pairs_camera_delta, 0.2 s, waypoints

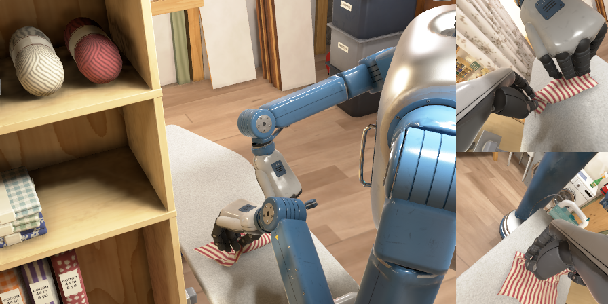R 143 164 1665, -10 71 69, 60 60 -53, 0, tips 21 51 175, 30 68 177, 6 66 176, -18 70 173, -39 73 155. L 37 245 1550, -9 73 67, 65 55 -51, 0, tips 26 -70 173, 30 -91 177, 6 -69 178, -18 -77 173, -39 -80 155. Camera 2028, -5 -84 -54

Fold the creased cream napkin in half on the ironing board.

R: position x=-6 y=-21 z=-10 rotation rx=-0.5 ry=+0.1 rz=-0.2 thumb thumb_x=+2 thumb_y=+9 thumb_z=-3 index index_x=-1 index_y=-8 index_z=-3 middle middle_x=+0 middle_y=-1 middle_z=-1 ring ring_x=+0 ring_y=+0 ring_z=+0 | L: position x=-13 y=-28 z=-4 rotation rx=-0.1 ry=+0.6 rz=+0.2 thumb thumb_x=-4 thumb_y=-8 thumb_z=-3 index index_x=+0 index_y=+4 index_z=-1 middle middle_x=+0 middle_y=+4 middle_z=-2 ring ring_x=+0 ring_y=-1 ring_z=+0 little little_x=+0 little_y=+0 little_z=+0
